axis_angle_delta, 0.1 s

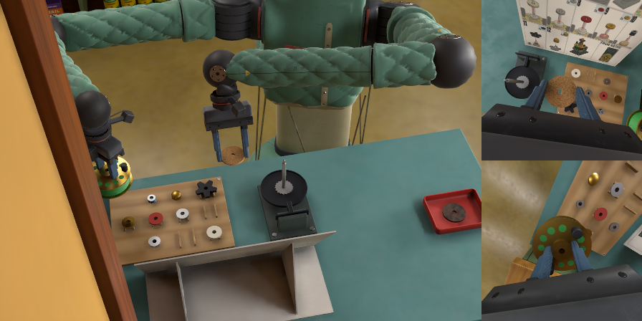R 699 -457 146, 0 0 -100, 50 86 0, 37. L 668 -145 211, 45 15 -88, 32 -95 0, 53. Camera 1808 104 1514, -65 -13 -75, -16 99 -4

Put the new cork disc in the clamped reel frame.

right position: 0.0 0.0 0.0; rotation: -1.00 0.03 0.00 0.1; gripper: 2.7
left position: -1.1 3.2 -0.1; rotation: 0.61 0.57 0.55 0.2; gripper: 5.0
